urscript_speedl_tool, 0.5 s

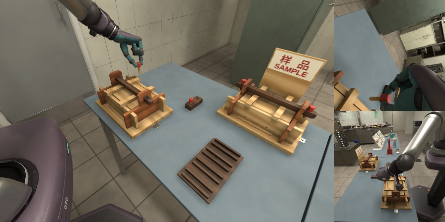R -121 301 638, 34 89 -30, 70 -3 71, 5, tips 15 32 124, 16 60 126, 7 45 63, -10 43 56, -22 42 50. Base. Camera 487, 0 67 74, 100 0 0

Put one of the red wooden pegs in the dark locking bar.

speedl(in_tool([0.106, -0.113, -0.091, 0.00, 0.00, 0.00]), a=5)
rq_move(255)
set_thumb([0.000, 0.000, 0.000])
set_index([0.000, 0.000, 0.000])
set_middle([0.000, 0.000, 0.000])
set_ring([0.000, 0.000, 0.000])
set_little([0.000, 0.000, 0.000])
set_base([0.000, 0.000, 0.000])
